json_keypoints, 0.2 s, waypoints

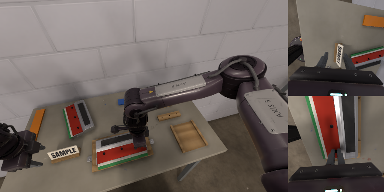R 391 -11 52, 0 0 -100, 100 9 0, 8. L 351 367 124, 16 3 -99, 97 17 16, 50. Base. Camera 135 -7 629, 69 -8 -72, -11 -99 0
{"right": {"points": [390.7, -11.4, 171.8, 376.8, -12.7, 51.8, 404.6, -10.2, 51.8]}, "left": {"points": [332.6, 363.6, 242.6, 385.4, 372.6, 129.7, 317.1, 361.0, 118.6]}, "base": [0.0, 0.0, 0.000]}

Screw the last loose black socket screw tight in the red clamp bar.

{"right": {"points": [390.8, -11.0, 171.1, 381.0, -8.8, 51.1, 400.4, -13.6, 51.1]}, "left": {"points": [332.6, 364.0, 242.4, 385.4, 373.2, 129.4, 317.1, 361.5, 118.4]}}
